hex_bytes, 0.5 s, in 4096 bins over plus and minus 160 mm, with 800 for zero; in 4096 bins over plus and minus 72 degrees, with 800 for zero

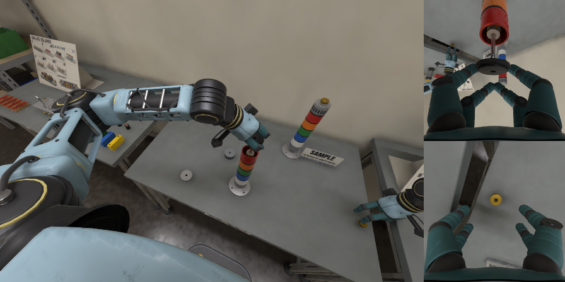R 601 636 160, 1 100 0, -100 1 -6, 80, tips 19 -48 131, 19 48 131, -19 48 131, -19 -48 131. L 135 350 311, 64 72 27, -40 1 92, 49, tips 18 30 131, 19 -35 131, -19 -6 130, -19 6 131. Base. Camera 710, 0 78 63, 100 0 0

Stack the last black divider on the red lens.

80080080080080080049080080080080080080080080080080080080083C7FA845800800800B38800800800800800800800800800800800800800800800
